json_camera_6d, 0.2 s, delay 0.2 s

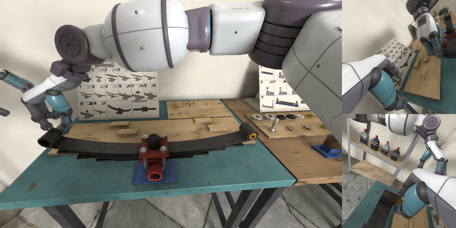R -340 42 396, -5 90 43, -100 -3 -5, 5, tips 21 39 153, 24 75 155, 8 53 90. L -529 -32 453, 19 73 66, -69 57 -45, 57, tips 21 -19 153, 30 -97 155, 6 -96 155. Base. Head -4 31. Camera 391, 0 -86 -52
{"right": {"position": [-0.340, 0.042, 0.396], "rotation": [0.030, 0.434, -0.900, -0.999, -0.028, -0.047], "gripper": 0.005, "thumb": [0.021, 0.039, 0.153], "index": [0.024, 0.075, 0.155], "middle": [0.008, 0.053, 0.090]}, "left": {"position": [-0.529, -0.032, 0.453], "rotation": [0.703, 0.367, -0.609, -0.686, 0.574, -0.447], "gripper": 0.057, "thumb": [0.021, -0.019, 0.153], "index": [0.030, -0.097, 0.155], "middle": [0.006, -0.096, 0.155]}, "base": [0.000, 0.000, 0.000], "head": [-0.070, 0.542]}

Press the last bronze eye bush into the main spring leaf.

{"right": {"position": [-0.340, 0.042, 0.396], "rotation": [0.030, 0.434, -0.900, -0.999, -0.028, -0.047], "gripper": 0.000, "thumb": [0.023, 0.056, 0.148], "index": [0.027, 0.059, 0.149], "middle": [0.009, 0.055, 0.085]}, "left": {"position": [-0.529, -0.032, 0.453], "rotation": [0.703, 0.367, -0.609, -0.686, 0.574, -0.447], "gripper": 0.057, "thumb": [0.021, -0.019, 0.153], "index": [0.030, -0.097, 0.155], "middle": [0.006, -0.096, 0.155]}, "base": [0.000, 0.000, 0.000], "head": [-0.069, 0.542]}
